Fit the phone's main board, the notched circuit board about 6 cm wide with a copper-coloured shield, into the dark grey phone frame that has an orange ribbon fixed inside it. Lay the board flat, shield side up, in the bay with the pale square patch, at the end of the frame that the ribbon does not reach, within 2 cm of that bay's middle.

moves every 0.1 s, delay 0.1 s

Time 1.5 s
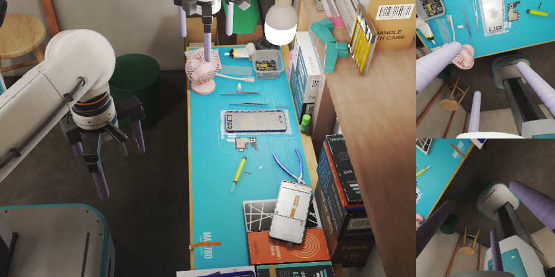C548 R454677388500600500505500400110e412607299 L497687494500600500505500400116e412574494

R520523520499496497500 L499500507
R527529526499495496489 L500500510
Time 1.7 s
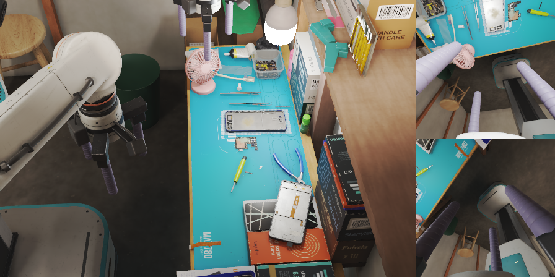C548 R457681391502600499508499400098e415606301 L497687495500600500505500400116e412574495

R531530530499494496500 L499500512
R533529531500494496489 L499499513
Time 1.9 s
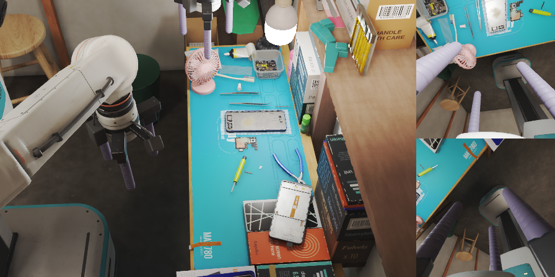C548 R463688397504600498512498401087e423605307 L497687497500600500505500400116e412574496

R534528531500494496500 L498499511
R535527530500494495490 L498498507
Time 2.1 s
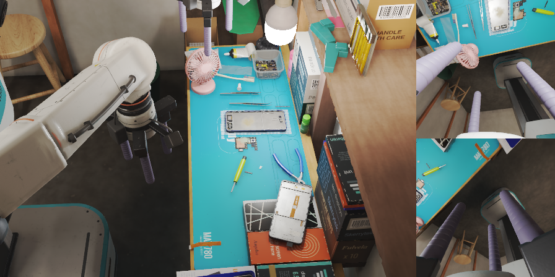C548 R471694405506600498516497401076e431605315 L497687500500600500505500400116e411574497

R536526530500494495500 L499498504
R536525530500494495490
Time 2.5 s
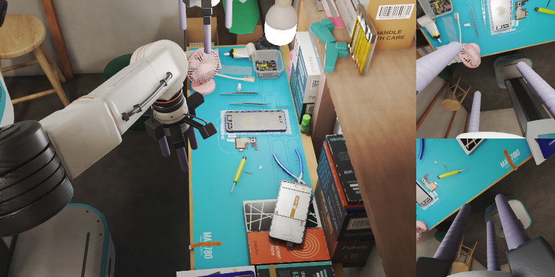C548 R487706419512599498525495403056e445609332 L497687501500600500505500400116e411574498

R537523531500494495500
R537522531500494495489
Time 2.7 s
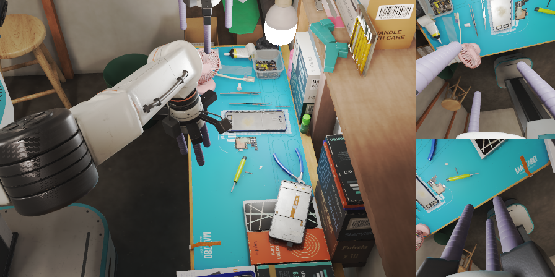C548 R495712426515599498530493405045e450612340 L497687501500600500505500400116e411574498

R537522531500494495500
R538522531499494495488
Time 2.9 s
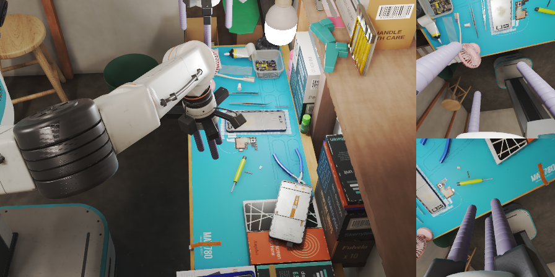C548 R503717433518598498534492406034e455616348 L497687501500600500505500400116e411574498

R538522530499494495500
R538522531500494495500
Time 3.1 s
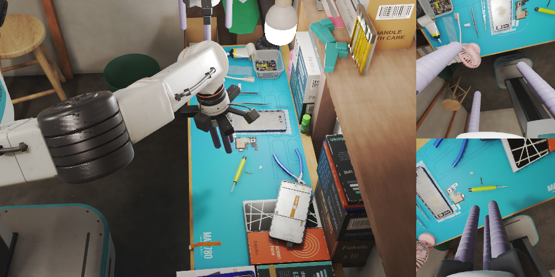C548 R511723440521598498538490408022e458621357 L497687501500600500505500400116e411574498

R539522530500493494500
R539523530500492494500
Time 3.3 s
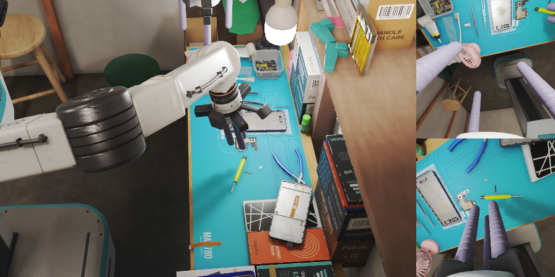C548 R519728448524597498542488410022e461626366 L497687501500600500505500400116e411574498

R535521528500493494500
R529519524500494495503
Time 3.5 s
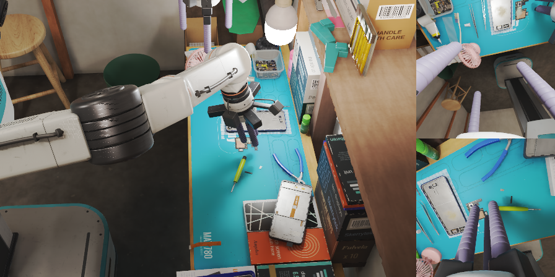C548 R527734455527596499546486412022e462633375 L497687501500600500505500400116e411574498

R522515517500496496500 L498499499
R515510510
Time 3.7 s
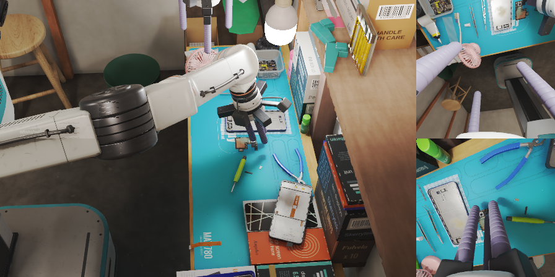C548 R533738460529596500550485414025e463639382 L497687501500600500505500400116e411574498

R509505505500500498496
hold
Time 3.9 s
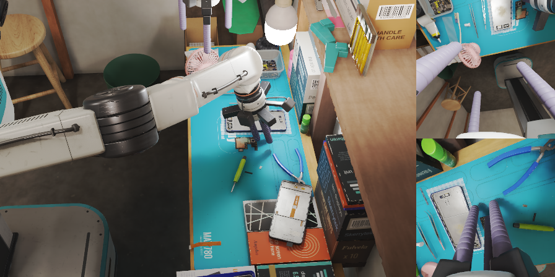C548 R535740462530595500550484415025e463643386 L497687501500600500505500400116e411574498

hold
hold
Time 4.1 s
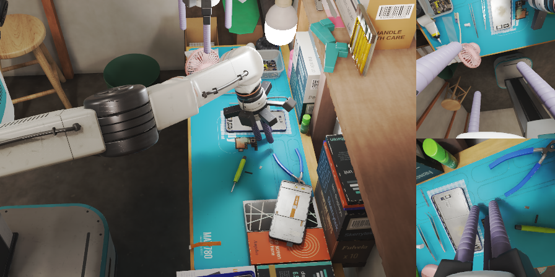C548 R536740463531595500550484415021e463644388 L497687501500600500505500400116e411574498

hold
hold
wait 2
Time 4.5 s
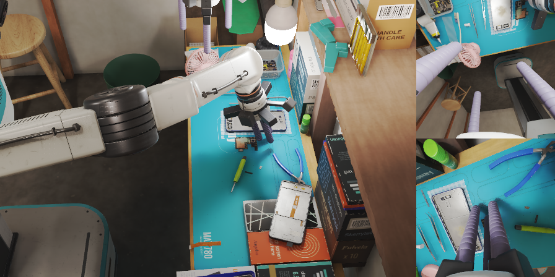C548 R536740463531595500550484415021e463644387 L497687501500600500505500400116e411574498

R498498499 L499498499
R498497498 L498498498
hold
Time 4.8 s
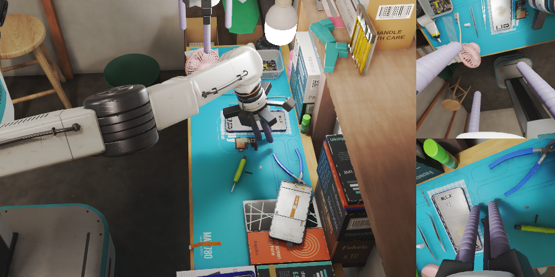C548 R536740462531595500550484415021e463644387 L497687501500600500505500400116e411574498

hold
hold
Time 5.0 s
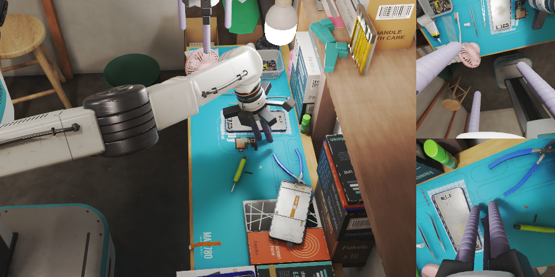C548 R536740462531595500550484415021e463644387 L496687501500600500505500400116e411574498

R499506499
R499511499
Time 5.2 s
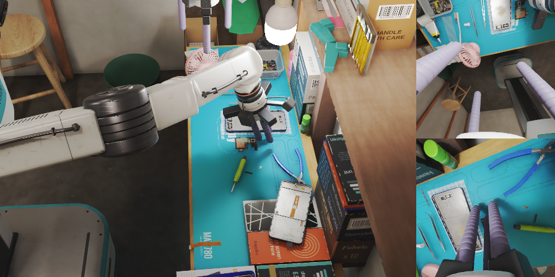C548 R536740462531595500549484415021e463644387 L496687501500600500505500400116e411574498

R499510499
R498505499
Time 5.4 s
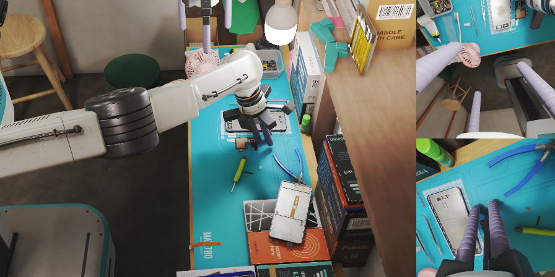C548 R536743462531595500549484415021e463646387 L496687501500600500505500400116e411574498

R493502498 L499498499
R487501497500501500500
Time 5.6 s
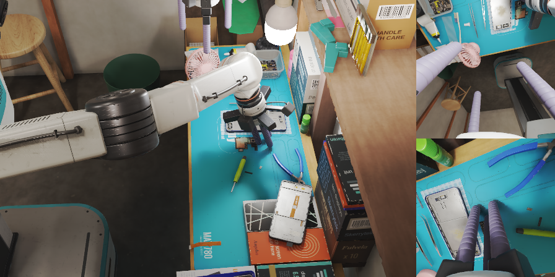C548 R536744462532595500549484415021e463646387 L496687501500600500505500400116e411574498

R480501495500503501500
R478501494500504501500
